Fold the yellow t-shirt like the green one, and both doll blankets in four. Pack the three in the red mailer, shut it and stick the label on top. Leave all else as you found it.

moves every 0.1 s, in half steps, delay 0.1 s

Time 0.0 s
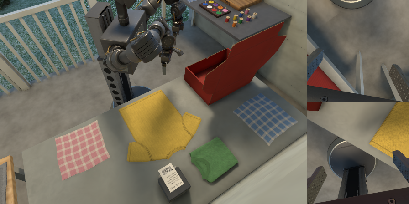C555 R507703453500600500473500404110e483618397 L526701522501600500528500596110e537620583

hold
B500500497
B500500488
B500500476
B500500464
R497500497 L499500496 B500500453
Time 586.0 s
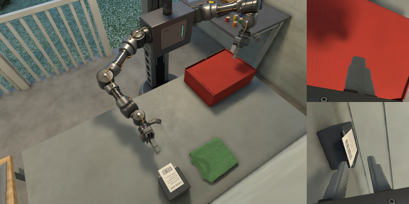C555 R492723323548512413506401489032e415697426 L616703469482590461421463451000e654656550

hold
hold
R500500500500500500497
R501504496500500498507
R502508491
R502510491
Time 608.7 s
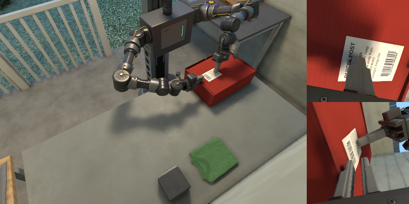C555 R563715441583519552516402510012e441690417 L587719456484594469419469450000e638652524

L472482484
L466494479
L468506479
L476514485
L486516493
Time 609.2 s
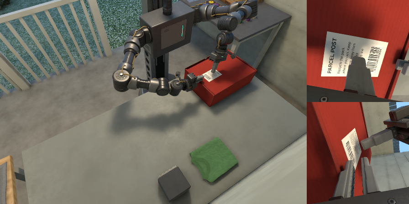C555 R563714441583519552516402510012e441690417 L580716452484594469419469450000e633650519

L495518497
L500516500
L502514500
L500510500
L500512500
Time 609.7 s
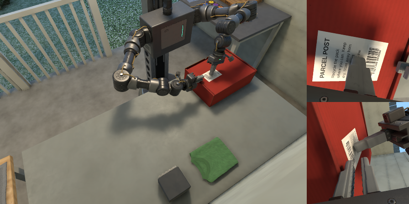C555 R563714441583519552516402510012e441690417 L578720451484594469419469450000e632652517

hold
hold
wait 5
L500498500
L500488500
L493478496
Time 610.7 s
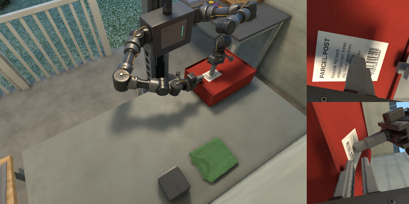C555 R563714441583519552516402510012e441690417 L578720451484594469419469450000e632652517

L484474491
L472482484
L464494478
L466506477
L474512484
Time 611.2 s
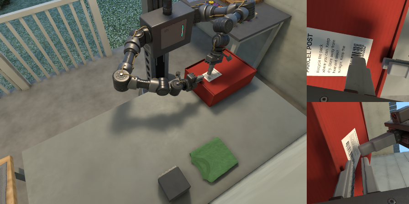C555 R563714441583519552516402510012e441690417 L573716447484594469419469450000e627649514

L488516493
L496518499
L500516502
L500514500
L502510500
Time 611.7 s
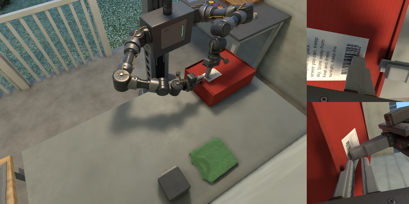C555 R563714441583519552516402510012e441690417 L570720446484594469419469450000e625652511

L502512500e500500500
hold
hold
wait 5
R501502498
R501506498
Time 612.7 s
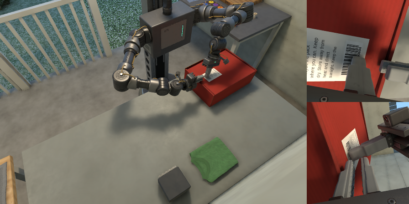C555 R563714441583519552516402510012e441690417 L570720446483593469419469450000e625651511

R500508500
R500506500 L502508500
R500504500
R501504498 L502506500
R502504500 L502504500
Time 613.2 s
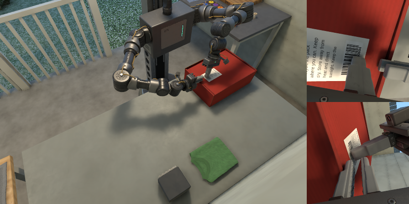C555 R563715441583519552516402510012e441691417 L570720446483594469419469450000e625651511

R502504500
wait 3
R500502500
hold
R500504500
R500504500
R500506500
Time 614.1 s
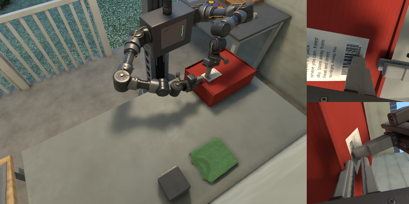C555 R563716441583519552516402510012e442691417 L570720446483594469419469450000e625651511

R500506500
R500508500
hold
R500500500500500500500 L500500500
hold
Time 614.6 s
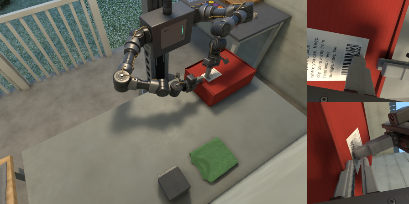C555 R563717441583518552515402510011e441692417 L570720446483594469419469450000e625651511

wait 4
R500504500500500502500
hold
hold
R500506500
hold
hold
hold
L502502500
R500508500 L502504500
R500510500
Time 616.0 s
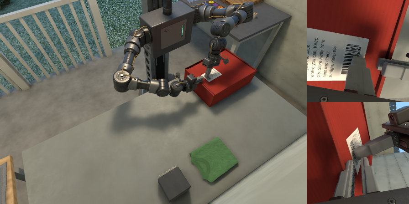C555 R563717441583518552515402510012e441692417 L570720446484594469419469450000e625651511

L502506500
R500510500 L502506501
L507506503
L510506506
L514506507
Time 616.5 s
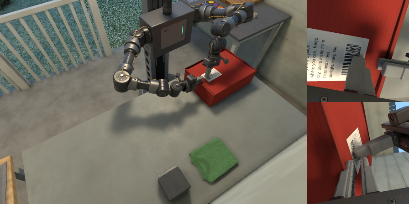C555 R563717441583518552515402510011e441692417 L570720446483593468419469450000e625651511

L517506510
L519506510
L521508510
L521508510
hold
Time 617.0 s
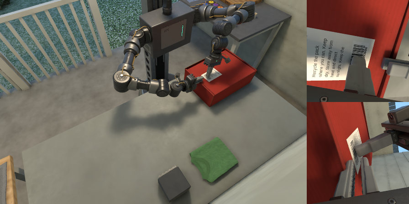C555 R563717441583518552515402510011e441692417 L573719447483593468419468450000e628651513

hold
hold
hold
L514506505
L521506510
L528506516
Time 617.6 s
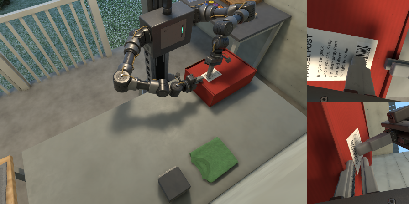C555 R563717441583518552515402510011e442692417 L574719448483593468419468450000e629652514

L531508517
L531508517
L533508517
L533508519
L535508519
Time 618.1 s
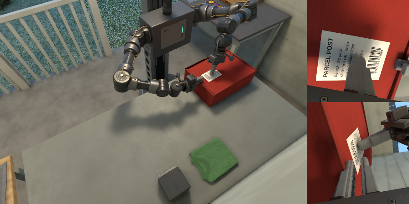C555 R563717441583518552515402510011e441692417 L580719452482593468419468450000e634652519

L533508517
L531508517
L528508516
L526506513
L521502510
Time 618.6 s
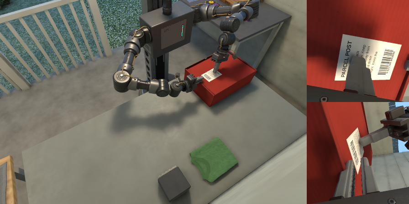C555 R563717441583518552515402510011e441692417 L586719456483593468419468450000e638653523

L514496505
L507488503
L504480501
L504486501500500500500
L502494500
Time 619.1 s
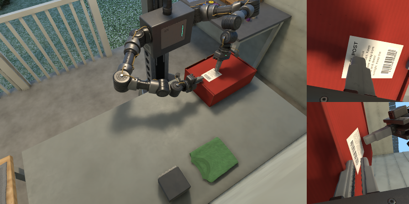C555 R563717441583518552515402510011e441692417 L588717457484594469419469450000e639652526

R502510500
hold
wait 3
L503502497
hold
hold
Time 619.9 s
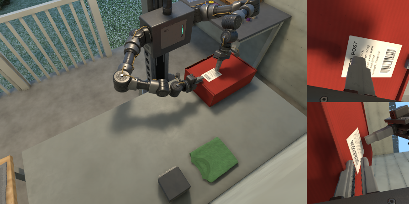C555 R563717441583518552515402510011e441692417 L588716457483594469419469450000e639651526

hold
R500502498 L507488504500500500514
R497492497499500502503 L514474509500500500532
R490480492 L527456518
R481468488499502502513 L533448525498500500540e514470544
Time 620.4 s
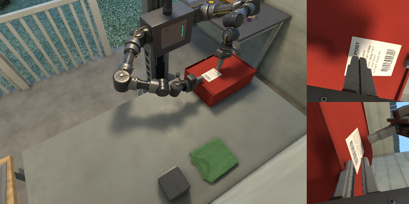C555 R563716440583519552516402510012e441691417 L590713458483594469419469450008e640650527

R472466484499504502500 L540446530495498503532e522474559
R462466480499506502512 L545450535491496504533e530486565
R452472472500508502500 L552456537488496503500e535498572
R445472468500508502511 L556460538488496503520e536502576
R438476465499508502500 L557464540488496503500
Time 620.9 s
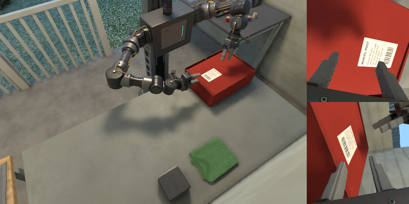C555 R554708435585521548518402510044e432686419 L602701466482591462421464450069e646645542

R438474465498508500517 L557466540488496503511
R439476469499510502500 L557470542490498502500e526506578
R441476468499512502521 L557472542493498504509e519496582
R440476471499514502500 L557472542493498504500e515498581
R438478473500514502521 L558474544492498502509
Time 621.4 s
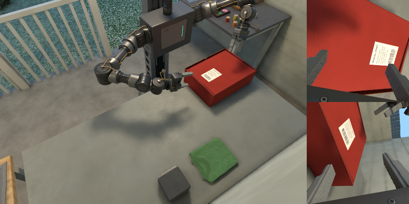C555 R539702426589523540521403509083e417683425 L616693476481587454423458452096e653647562

R437478476500514502500 L559478544492498502500
R439480475499514502512 L559480542492498502505
R449484483499510502500 L549484536494498501500
R462488486499508502500 L537488528496498501500
R480494492 L518494514
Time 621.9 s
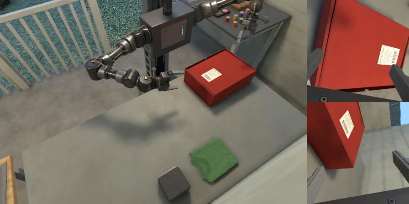C555 R524697421592524530523403508110e403683433 L629688486480583448425453454110e656651579

L507500504
hold
hold
hold
hold
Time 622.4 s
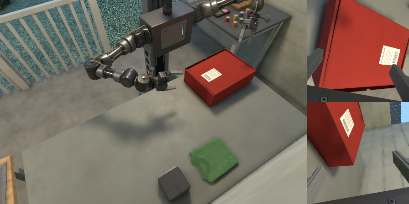C555 R523696420593525528524403507110e401682435 L631687487480583448425453453110e657651581

hold
L498500500
hold
hold
hold
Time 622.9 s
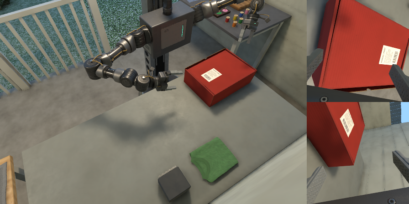C555 R523696420593525528524403507110e401682435 L631687487480583448425453453110e657651581

hold
hold
hold
R498500500
hold
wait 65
done
